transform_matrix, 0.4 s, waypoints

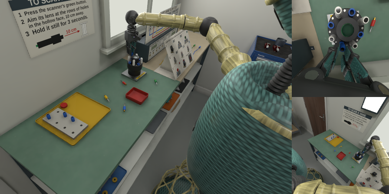R 799 -468 165, -1 0 -100, 45 89 -1, 15. Camera 214 503 743, 30 -69 -66, -87 -48 10
matrix: -0.894 0.448 -0.005 0.799 0.448 0.894 -0.003 -0.468 0.003 -0.005 -1.000 0.165; gripper: 0.015

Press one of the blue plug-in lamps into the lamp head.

matrix: -0.889 0.458 0.000 0.799 0.458 0.889 0.000 -0.468 0.000 0.000 -1.000 0.159; gripper: 0.000
